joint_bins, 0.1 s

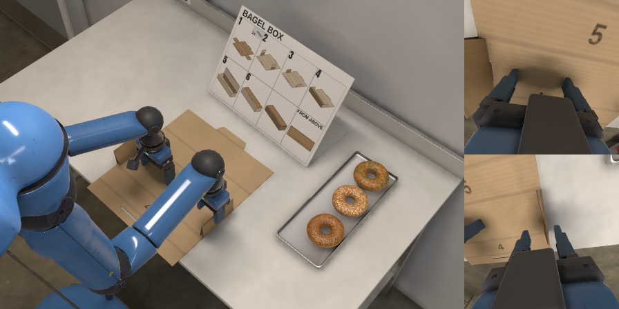R joints -4 2 96 2 -96 5, 458 -183 87, 4 5 -100, -1 -100 -5, 50. L joints -22 14 68 0 -82 22, 483 52 15, 0 0 -100, -1 -100 0, 93. Torso joints 816. Base. Camera -57 -720 1356, 44 39 -81, 67 -74 0

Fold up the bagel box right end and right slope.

128 127 130 128 128 128 136 128 129 127 128 128 128 254 128 128 128 128
